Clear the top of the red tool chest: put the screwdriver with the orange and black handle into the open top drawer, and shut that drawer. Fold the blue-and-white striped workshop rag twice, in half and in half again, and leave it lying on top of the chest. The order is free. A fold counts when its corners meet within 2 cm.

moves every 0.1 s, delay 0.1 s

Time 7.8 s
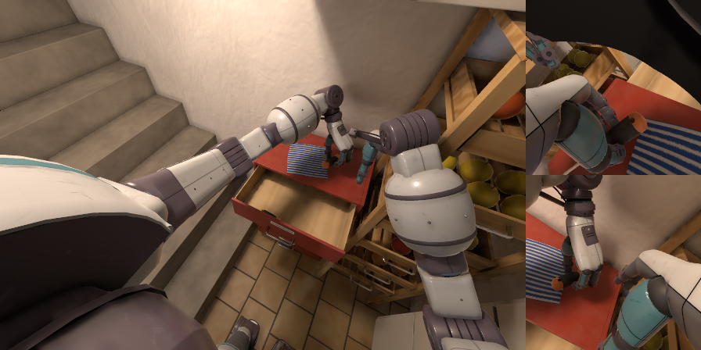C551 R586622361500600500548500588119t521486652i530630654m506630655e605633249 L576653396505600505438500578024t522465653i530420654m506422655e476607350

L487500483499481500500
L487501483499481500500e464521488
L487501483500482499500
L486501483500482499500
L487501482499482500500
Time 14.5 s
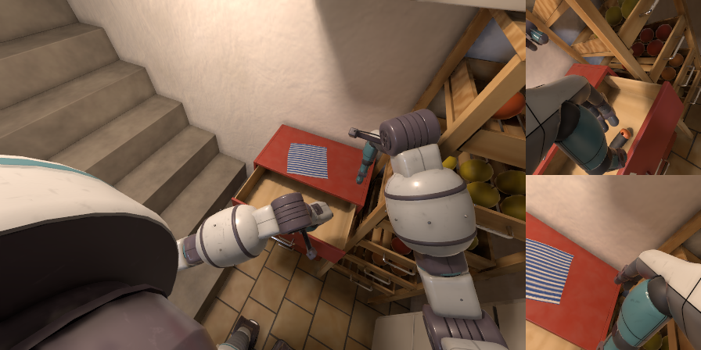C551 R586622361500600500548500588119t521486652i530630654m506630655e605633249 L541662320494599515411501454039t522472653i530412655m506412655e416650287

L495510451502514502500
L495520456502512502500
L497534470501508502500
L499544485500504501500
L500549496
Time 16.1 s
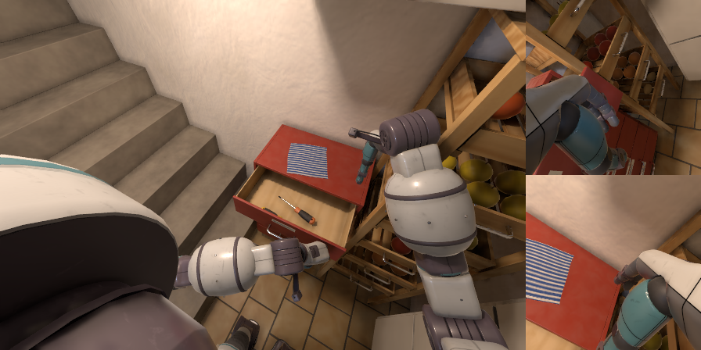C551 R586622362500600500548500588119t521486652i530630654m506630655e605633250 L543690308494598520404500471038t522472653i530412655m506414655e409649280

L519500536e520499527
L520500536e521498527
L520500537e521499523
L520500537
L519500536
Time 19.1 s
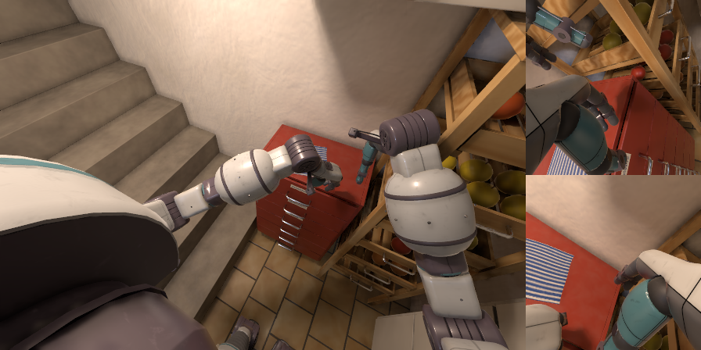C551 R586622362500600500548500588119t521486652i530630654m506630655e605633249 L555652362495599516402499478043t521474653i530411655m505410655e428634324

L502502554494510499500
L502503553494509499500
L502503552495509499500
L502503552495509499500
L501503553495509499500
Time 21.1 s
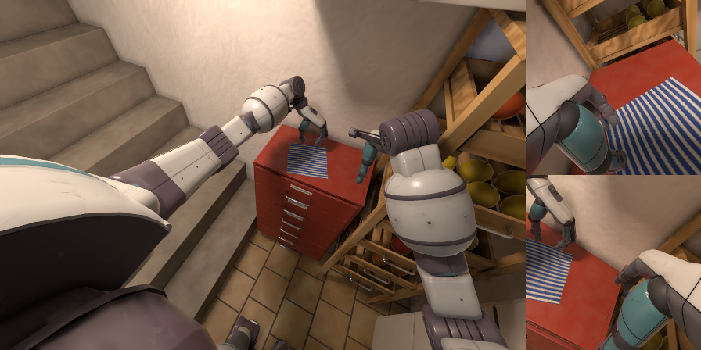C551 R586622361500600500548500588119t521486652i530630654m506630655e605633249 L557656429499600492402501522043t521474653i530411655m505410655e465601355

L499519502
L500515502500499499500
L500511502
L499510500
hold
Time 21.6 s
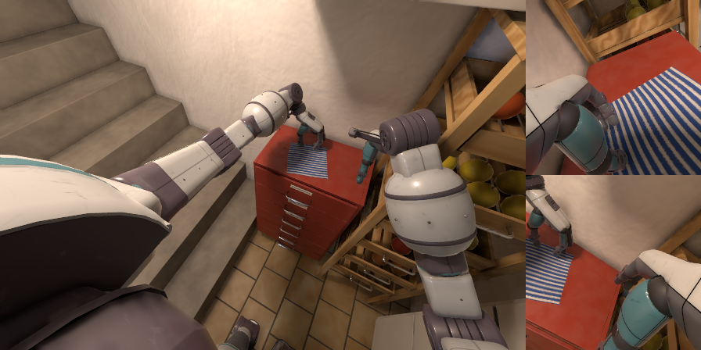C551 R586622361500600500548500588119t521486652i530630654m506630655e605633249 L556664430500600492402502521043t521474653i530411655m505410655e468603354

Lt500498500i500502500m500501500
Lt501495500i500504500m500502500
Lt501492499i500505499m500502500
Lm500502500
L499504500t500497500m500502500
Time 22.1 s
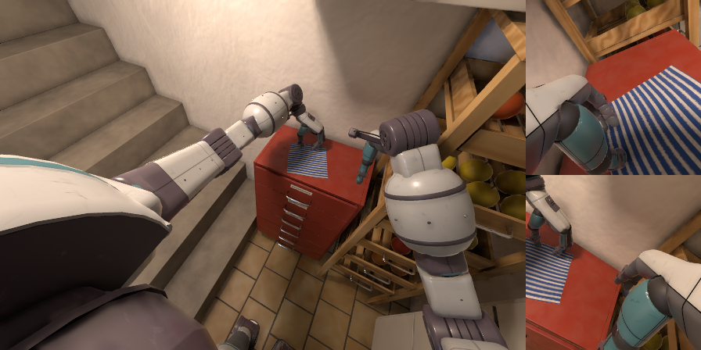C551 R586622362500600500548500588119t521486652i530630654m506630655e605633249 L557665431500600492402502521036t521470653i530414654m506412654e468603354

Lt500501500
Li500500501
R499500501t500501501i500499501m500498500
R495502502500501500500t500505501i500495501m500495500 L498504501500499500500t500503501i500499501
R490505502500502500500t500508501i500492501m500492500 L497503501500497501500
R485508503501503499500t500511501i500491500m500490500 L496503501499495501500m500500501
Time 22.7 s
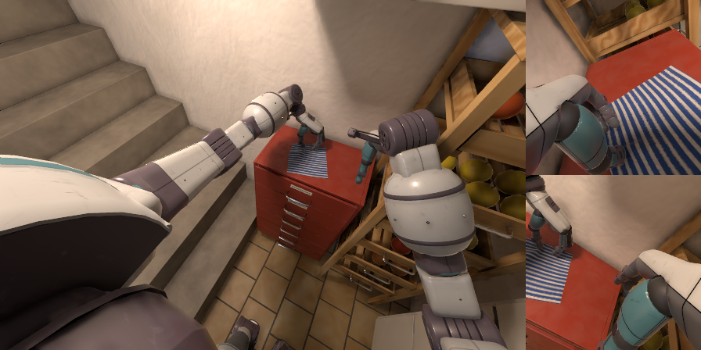C551 R585623362500600500549500587117t521489652i530624655m506627654e604634250 L556665431501600492402502520032t522467652i530415655m506415653e467603354

R481510504501504499500t500512501i500495499m500489500 L497503502499493500500
R476512505501505499500i500497498m500489500 L496504502500492500500
R473514506501505499500i500496499m500489500 L496504502500491500500i500501500
R473516507501506500500t500501498i500493499m500489500 L495504502500490500500
R476517509501507500500t500504499i500490500m500488500e490501508 L494503502500490500500
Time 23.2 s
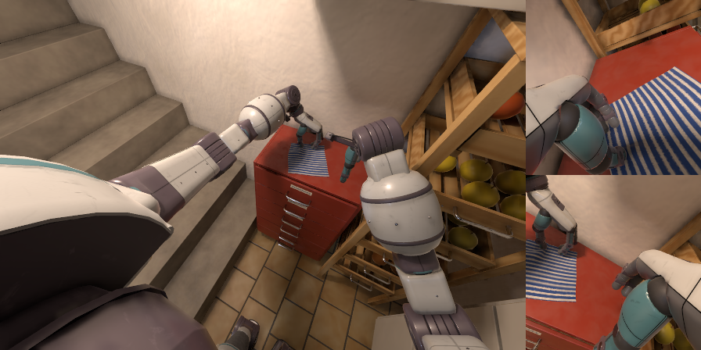C551 R575628364501600502555498584091t521503654i530615655m506612654e597637252 L555665432501600492400502508033t522468653i530415655m506415654e463606353

R479519514501508500500t500508500i500489500m500488500e499495511 L495503502500490500500m500500501
R485519518501509500500t500510500i500489500m500489500e494496512 L496503502500490500500
R490521521501509501500t500511500i500489500m500489500 L496503501500490500500
R495520523502509501500t500510500i500489500m500495500 L494503501499490500500
R500519525502509501500t500510500i500494500m500495500 L494504500499490500500
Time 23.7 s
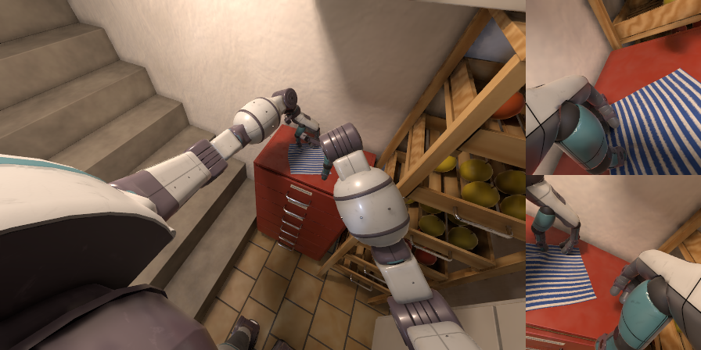C551 R565638372501600503567497574064t522512654i530599655m506594655e590637257 L553665433503600493401502490033t522469653i530416655m506416654e456611350

R503519526502509501500t500510500i500495500 L494504500500490500500
R505518526502509501500t500501500 L494504500500490501500
R504518526502509501500t501509499i500490499m500495499 L494504500500490501500
R504518525502509501500t500501500i500498500m500499500 L495503500500490500500
R504518524502508501500e489495514 L495503499499491500500
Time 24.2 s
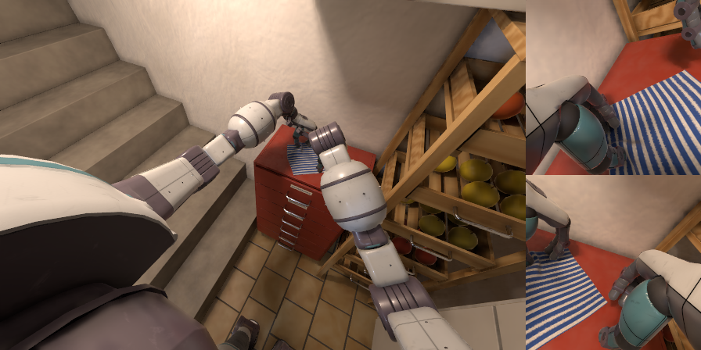C551 R566649387499600506580497560042t522525653i530587654m506588654e580637266 L550665433504600494405502470033t522469653i530416655m506416654e448615347

R504516522501507501500t499501500e491495513 L495503500499492500500
R504512519501506501500m500501500e492495512 L496503500500493500500
R503509514502505501500t500502500m500501500 L497504499500495501500
R502507509502504500500 L497504499500497501500
R501504505501502500500 L498504500499498500500
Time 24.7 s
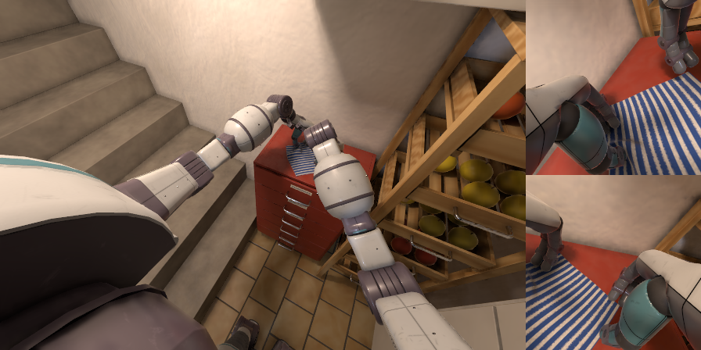C551 R567656396498600508586498550042t521527653i530589655m506589654e576634271 L549665433505600494409502459033t522469653i530416655m506416654e445617345

L499503500499499500500
hold
hold
L498503500500502500500
L497503500500505500500t500503500i500497500m500496500
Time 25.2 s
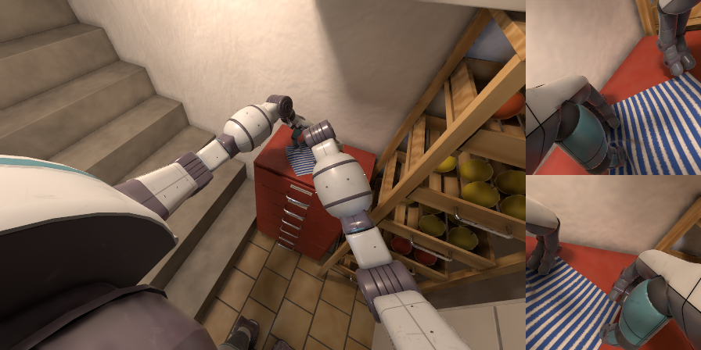C551 R568657397498600508587498549042t521527653i530589655m506589654e575634271 L548665433505600494409502458033t522469653i530416655m506416654e445617345

L496503500499506500500t500509500i500491500m500490500
L496503500499507500500t499512500i500487500m500487500
L495503501500507500500t499512501i500489500m500488501
L495503500500507500500t499510501m500491501
L496503500499506500500t500509500m500494500
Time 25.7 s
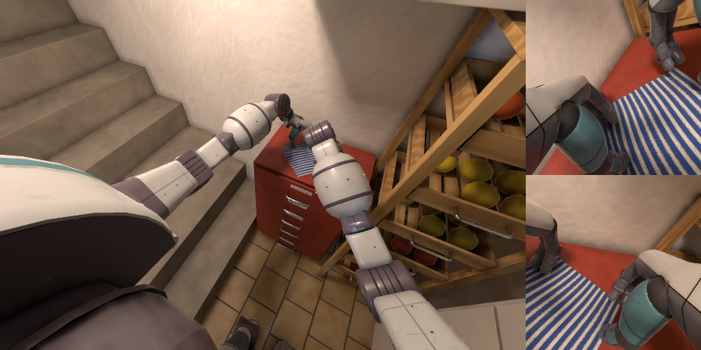C551 R568657397498600508587498549042t521527653i530589655m506589654e575634271 L546665433505600494405502468053t522478653i530404655m506405654e445616346

L496503500499505500500m500495500
Lm500497500
L499503500500501500500t500505500
Lt500504500m500498501
hold
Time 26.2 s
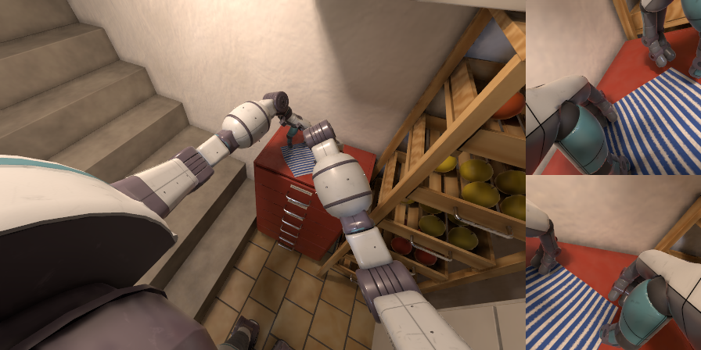C551 R568657397498600508587498549042t521527653i530589655m506589654e576634271 L545665433504600493403502474062t522484653i530402655m506401654e446614347

R499501500
R493504500500503500500 L500500500t500501501i500501500
R487506499500505500500 L500497499t500494500i500503500m500501500
R482508499500506500500e493498506 L499495500t500489500i500506500m500503500
R482508498499507500500e500494508 L497494500500499500500t501485499i500508499m500505499e495496502
R484508498499507500500e503492509 L497495500t500501500i500497500m500501500
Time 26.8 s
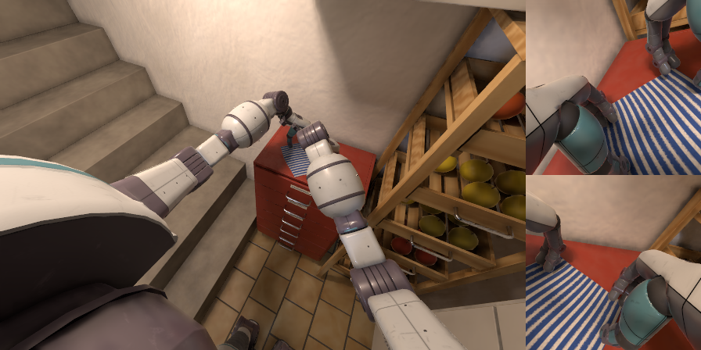C551 R563659396498600508590498544042t521527653i530589655m506589654e572634272 L545663433504600493403502474058t522481653i530405655m506401654e445614347

R487507498500506500500e504492508 L497498499500498500500m500499500
R492505499e503495504 L497500499
hold
hold
hold
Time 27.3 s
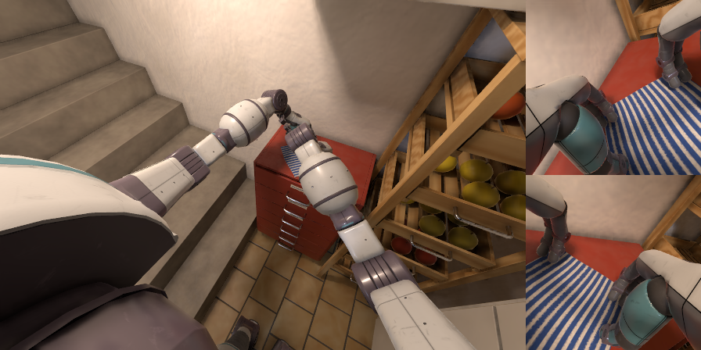C551 R557661396499600509593497536042t521527653i530589655m506589654e574631276 L544662433504600493404502472059t521481653i530402655m506402654e443614348

hold
hold
R500501499500501500500 L501501501500501500500t500495500i500504500m500503500
R500502498500502500500 L502501501500502500500t500494500i500505500m500505500
R500503499500502500500 L503501500500502500500i500505500
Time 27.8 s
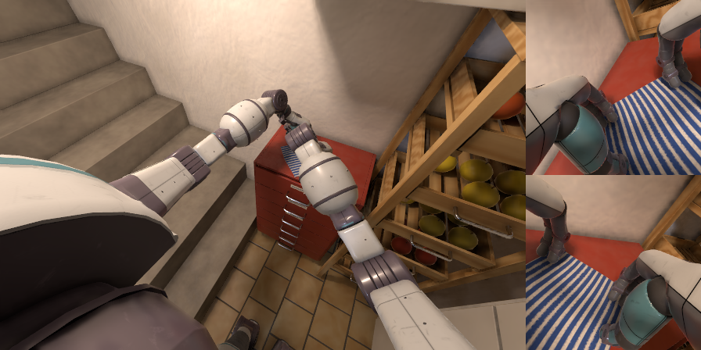C551 R557661396499600509593498536042t521527653i530589655m506589654e574631276 L544662433504600493404502473056t521480653i530404655m506403654e443614348

R500503499500502500500 L502502501500502500500t500496500i500505500m500505500
R500504499 L502503501t500497500i500505500m500505500
R499505499 L501504500500501500500t500495499i500504499m500502500
R500505500 L501505499t500501500i500501500
R500505500 L500506499t500499500i500502500m500501500
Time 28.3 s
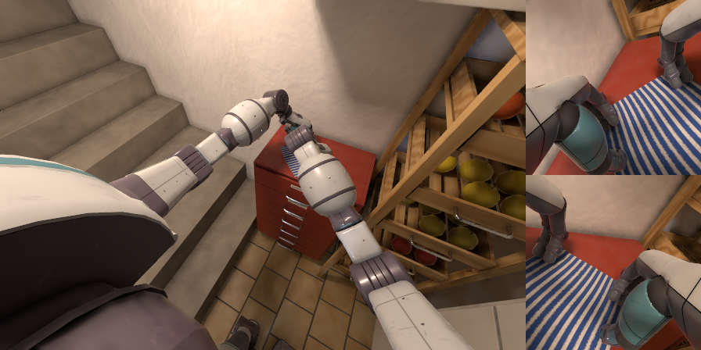C551 R557664395499600509594498534042t521527653i530589655m506589654e573632275 L545664433504600493403502476042t522473653i530411654m506410654e445613348

R500505500 L500505500t500491499i500507499m500504499
R500505500 L500505500t500500501i499500500m500501500
R500505499499501500500 Lt500501500i500498500
Lt500505501
Rt500499500 Lt500505500
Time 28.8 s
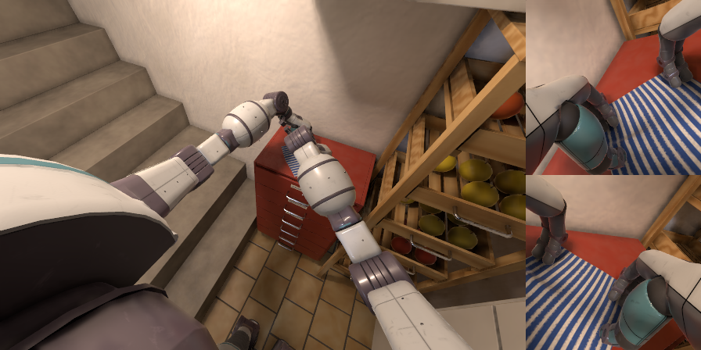C551 R557664396499600508594498533041t522528653i530589655m506589654e572632276 L545665434504600493403502476039t522471653i530411654m506411654e446614348

hold
Rt499498500
Rm500501501 Lt499504501
Lm500499501
R500504501t499502500i500497500m500498501 Lt500499501i500502500m500502501
R500503501t499506500i500493500m500495501 L500504501t500494500i500506500m500506500
Rt499509500i500490500m500491500 Lt500491500i500509500m500509500
Rt500505500i500495500m500496500 L500504501499500500500t500494500i500504500m500505500
Rt500503500i500495500m500496500 Lt500495500i500505500m500504500
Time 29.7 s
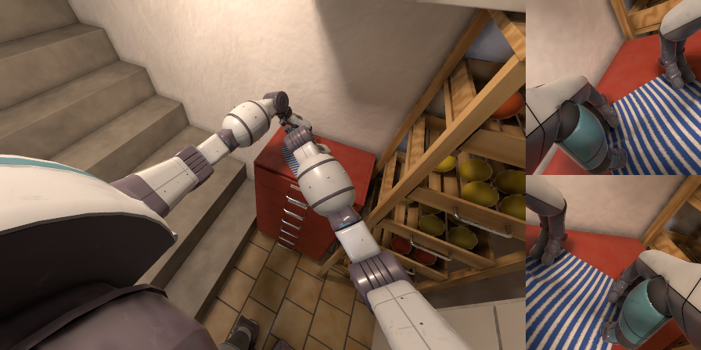C551 R557664396499600508594498533031t521532653i530583655m506584654e572632276 L545665434504600493403502476033t522470653i530416654m506416654e446614349

Rt500503500m500497501 Lt500496500i500504500m500503500
Lt500496500
Ri500497499m499500500 Lt500491498i500505499m500502500
Rt501513497i500490497m500497499 Lt501481494i500511496m500506498
Rt502520494i500485496m500495498 Lt501480494i500512496m500507498
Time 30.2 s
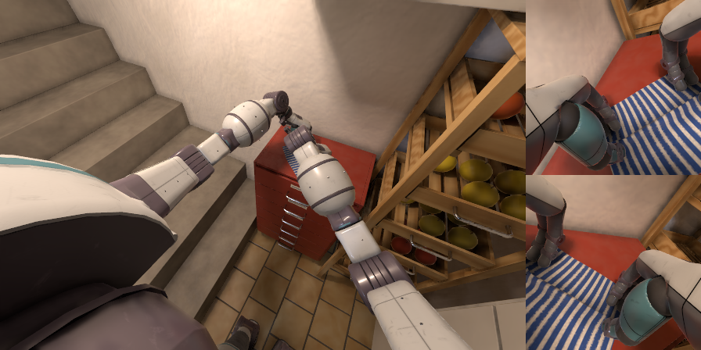C551 R557664396499600508594498533021t521537653i530578655m506578654e572632276 L545665434503600492403501476020t522463653i530423654m506422654e446613349

Rt501514496i500490498 Lt501489497i500507498m500504499
Rt500504499i500497500m500498500 Lt500500501i500500501m500500501
Rt500499501m500500501 Lt500502501
Rt500497501i500501500 Lt499503502i500499501
Rt500496502i500501501 Lt499504502m500499502
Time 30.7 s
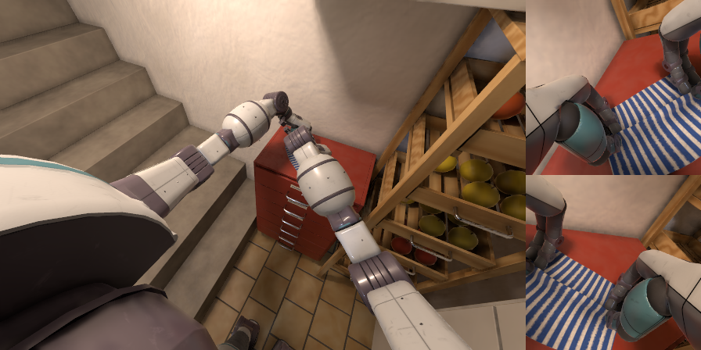C551 R557665395499600508594498533001t522549650i530568653m506573652e572632275 L545665433504600493403502476000t523450650i530430652m506428652e446613348

Rt500495501i500502501m500501501 Lt499505502i500498501
Rt500496501i500502501
Rt500497501 Lt500503501
Rt500498501 Li500499501
Rt500498501i500501501m500501501 Lt500502501
Lt500501500m500500501
R500502500t500507498i500495498m500498500 Lt501493498i500506498m500502500
Rt501517494i500488495m500495498 Lt502483494i499512496m500506498
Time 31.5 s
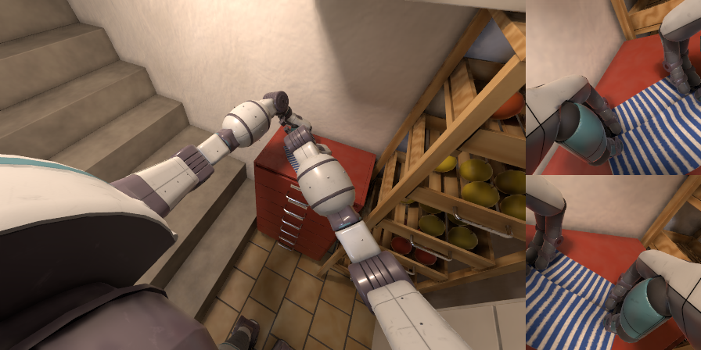C551 R557664396499600508594498533009t522543652i530571655m506573653e572632276 L545665434504600493403502476006t522455652i530428654m506428653e446613348

Rt503526490i499483493m500492497 Lt503475490i499517493m500508497
Rt502521492
hold
Ri500485494m500497500 Lt503481492i500515494m500503499
Rt504519492i500483493m500496499 Lt503481492
hold
Rt504520492m500496499 Lt503480492i499516494m500504499
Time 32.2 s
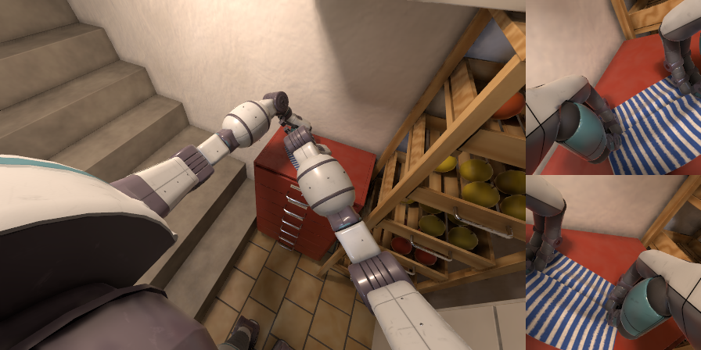C551 R557665395499600508594498533000t521552650i528567653m506566651e572632275 L545665433504600492403502476000t522447650i530432653m506435651e446614348

Ri501483493
hold
R500502500t504521491i500482493m501496498 L500503500t503479491i499516493m500505498
Rm501496498 Li499517493
hold
Ri500482492m500495498
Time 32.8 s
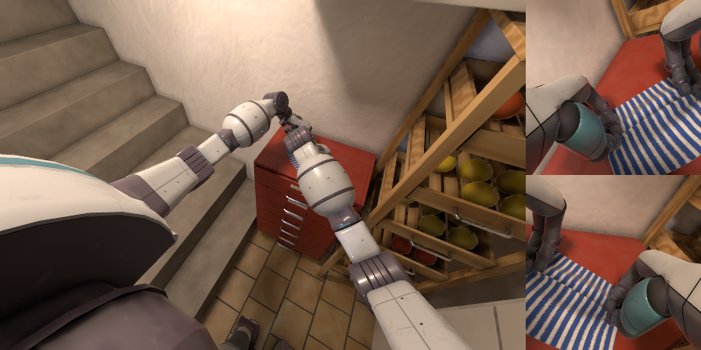C551 R557665396499600508594498533000t521552651i529566654m506565652e572632276 L545665433504600492403502476000t522447651i531434654m505436652e446613348

Lt503478491
Rt504521491 Lm501505498
R500502500
hold
Li498517493
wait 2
Lt504477490
R500499500 L499500500
R500493500 L499494500
R500487501 L500488501m501506497
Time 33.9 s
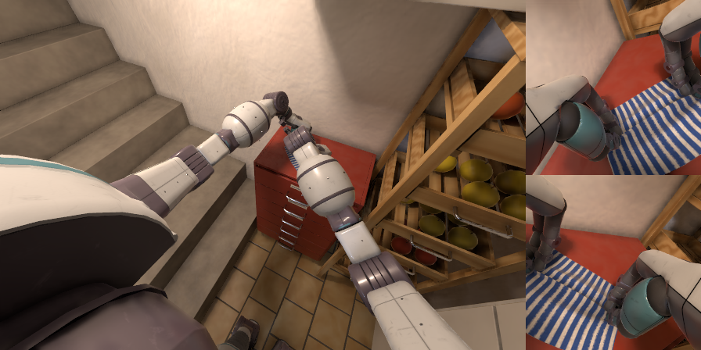C551 R557664395499600508594498533000t521552651i530566654m506565652e572632275 L545665433504600492403502476000t521447651i529433654m506436652e445614348

R500483501 L500483501i500518492
R500487499 L500488500
L500495499
R500500500
R500501501
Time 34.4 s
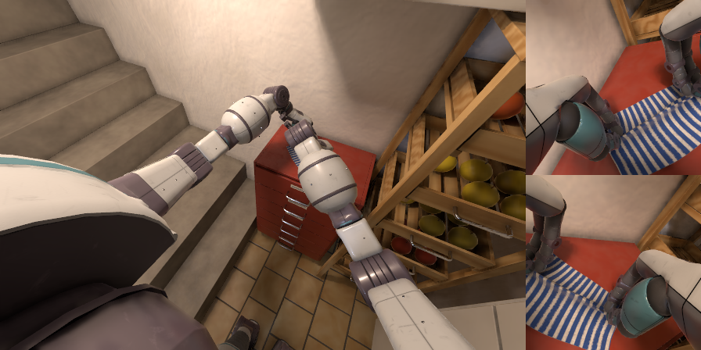C551 R557658395499600508594498533000t521553650i530564653m506565652e572631277 L545659433504600493403502476000t522447651i531434654m507436652e445612349

hold
hold
hold
hold
L499501500
hold
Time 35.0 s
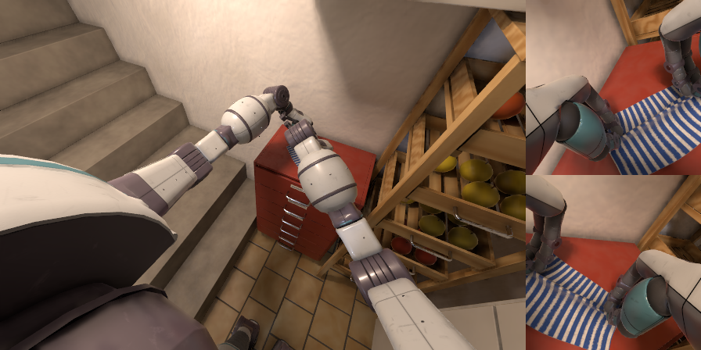C551 R557658395499600508594498533000t521553650i530564653m506565652e572631277 L545659433504600492403502476000t522447651i531434654m507436652e445612349

hold
hold
R500506500 L500505500
R500511500 L500511500
R500513500 L500514499
R500511500e503502497 L500511500
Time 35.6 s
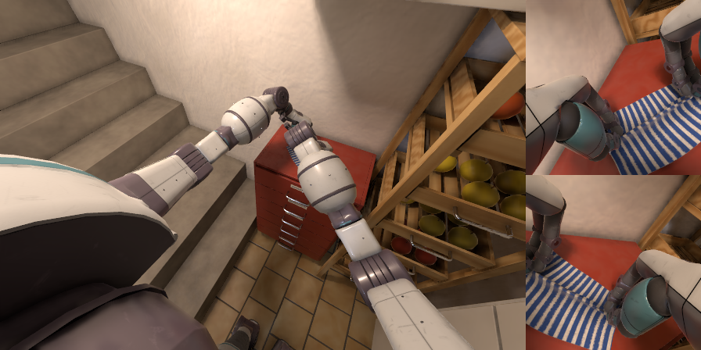C551 R557661395499600508594498533000t521553650i530564653m506565652e572632276 L545662433504600492403502476000t522447651i531434654m507436652e445613348

R500509500 L500509500
R500508499 L500508499
R500505499
L500502500
hold
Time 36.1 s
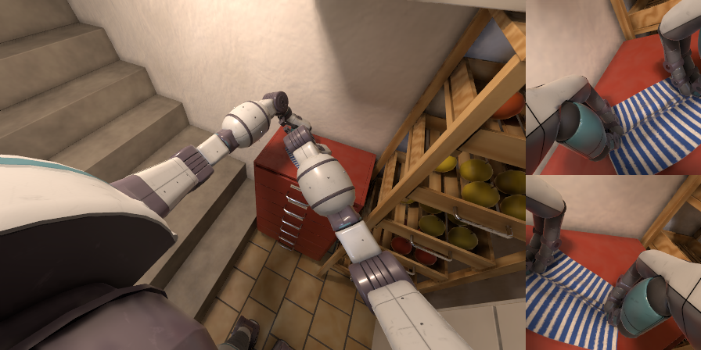C551 R557664395499600508594498533000t521553650i530564653m506565652e572632276 L545665433504600492403502476000t522447651i531434654m507436652e446614348

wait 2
Rt503513495i499491496m500500499 Lt502485493i498510495m500501499
Rt501490502i500510501m500515502 Lt500508500i499491500m499485502
Rt501475503i501529502m500526502 Lt500530503i499480501m499474503
Rt501469504i501526502m500522502 Lt500533503i500474501m499468502
Rt500469501i499526500m500522501 L501502501t500532502i500477501m500471502
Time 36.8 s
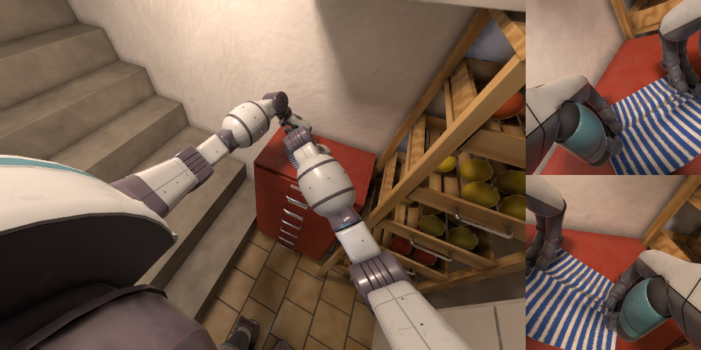C551 R557664395499600508594498533020t522541652i531580655m506582653e572632276 L545665433504600493403502476019t522461653i530422654m506420653e446614348

Rt500475499i498518498m500519500 Lt500523499i500486500m500480500
Rt499481499i499508500m501516500 Lt500518499m500487500
Rt499486499i500501500m501512500 Lt500514499
Rt499492500i500499501m500510501
Rt500508501i500497500m499499501 Lm500494501
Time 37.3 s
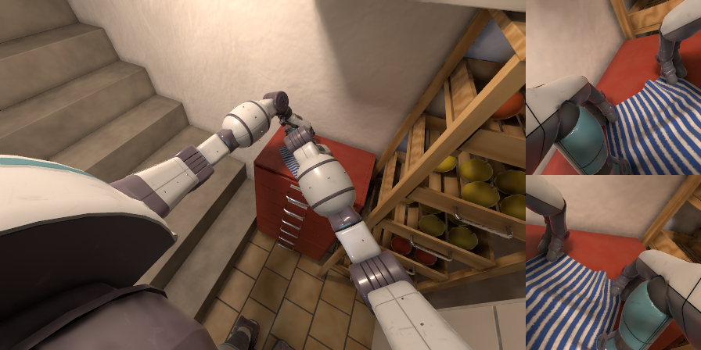C551 R557664395499600508594498533071t521511652i530599654m507605653e572632276 L545665433504600493403502476069t521489652i530403655m506397653e446614348

Rt501523499i500492499m499492500 Lt501489500i500506499m500500501
Rt502533496i500485498m500487499 Lt501475499i500512498m500505500
Rt502530495i500485498m500488499 Lt502464496i499518497m500510500
Rt501517497i500490499m500491500 Lt502472495i500515497m500511499
Rt500502501i500497500m500494501 Lt501486498i500509499m500510500
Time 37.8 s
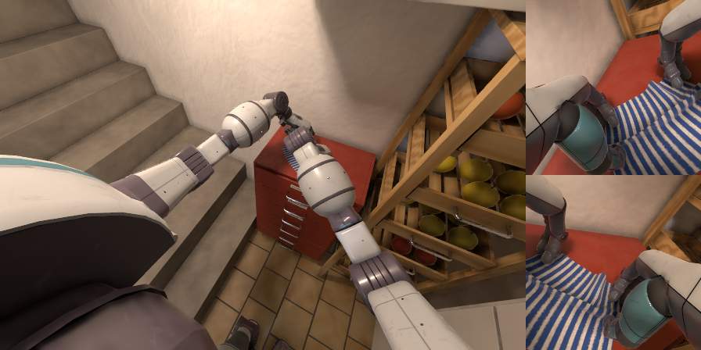C551 R557665395499600508594498533025t523543649i530584653m506593652e572632275 L545665433504600493403502476033t523463650i530417652m506401653e446614348

Rt499495503m500496501 Lt499500501i500503500m500507500
Rt499493503i500502501m500497501 Lt499507503i500498502m500504501
Rt499494502 Lt499508503m500503501
Rt499495501m500498501 Lt499507502
Ri500501501 Lm500502501
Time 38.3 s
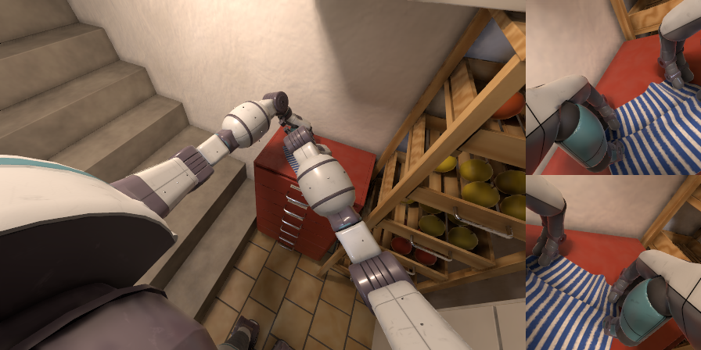C551 R557664395500600508594498533028t522538652i530585654m506587654e572632276 L545665433504600493403502476027t522463652i530420653m506410653e446614348

Rt500496501 L499503500i500500501
Ri500501501 Lt500503501i500499501
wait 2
R499502501t500502500i500498499m500499500 L499502500t500498500i500502499m500502500
R499500501 L499500500
R499498500 L499498500
R499496500 L499497501i500501500
R497496499t500499500e503498501 L497497500t500501500
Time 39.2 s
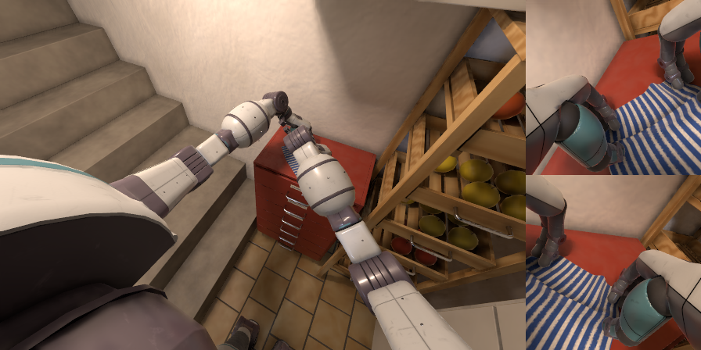C551 R557664395499600508594498533026t522538652i530584654m506586654e572632275 L544664432504600492403502476026t522463652i530421653m506412654e445614347

R495499498t500493501i500501501m500499501e505496501 L496499498t500502501i500499501
R495501498e506496501 L494501497t499505501i500494501m500503501
R495500499t500495501e506496502 L495499499
Re505497501 L496501499
Lt500502500
